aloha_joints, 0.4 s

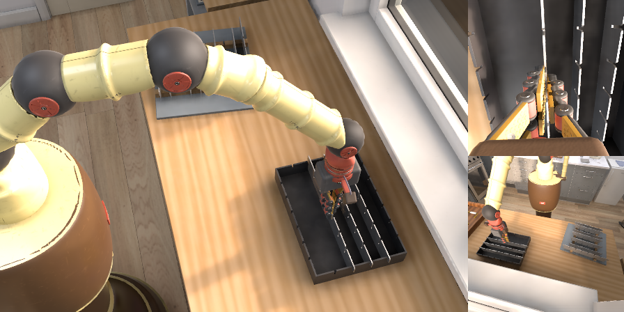R joints 16 49 22 63 -2 45 -98, 723 -208 60, -1 -2 -100, 99 -12 -1, 1. Torso joints 355. Base. Camera 274 -799 1284, 19 55 -81, 93 -37 -3
[0.285, 0.862, 0.388, 1.100, -0.027, 0.790, -1.718, 0.01, 0.355, 0.000, 0.000, 0.000]

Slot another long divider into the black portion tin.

[0.289, 0.883, 0.357, 1.119, -0.006, 0.785, -1.744, 0.12, 0.355, 0.000, 0.000, 0.000]
